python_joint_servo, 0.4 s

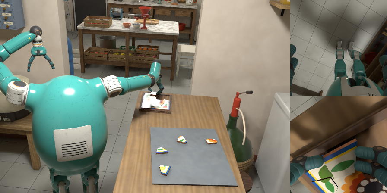R joints 44 71 -17 43 67 -94 116, 423 -673 37, -1 1 -100, -79 -62 1, 43, tips 0 -30 130, 12 30 131, -12 30 131. L joints 100 52 -50 96 -75 115 -18, 420 128 314, 0 0 -100, 0 -100 0, 126, tips 0 75 145, 12 -74 147, -12 -74 147. Torso joints 486. Base. Camera -1354 58 993, 83 -31 -46, -32 -94 4
right.servo_j([0.776, 1.235, -0.294, 0.757, 1.175, -1.649, 2.028])
right.gripper.move(0.043)
right.move_thumb(0.000, -0.030, 0.130)
right.move_index(0.012, 0.030, 0.131)
right.move_middle(-0.012, 0.030, 0.131)
left.servo_j([1.740, 0.900, -0.876, 1.678, -1.303, 2.003, -0.321])
left.gripper.move(0.126)
left.move_thumb(0.000, 0.075, 0.145)
left.move_index(0.012, -0.074, 0.147)
left.move_middle(-0.012, -0.074, 0.147)
torso.move(0.486)
base.move(0.000, 0.000, 0.000)

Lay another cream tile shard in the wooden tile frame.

right.servo_j([0.807, 1.216, -0.315, 0.713, 1.155, -1.653, 2.000])
right.gripper.move(0.028)
right.move_thumb(0.000, -0.021, 0.127)
right.move_index(0.012, 0.023, 0.128)
right.move_middle(-0.012, 0.022, 0.128)
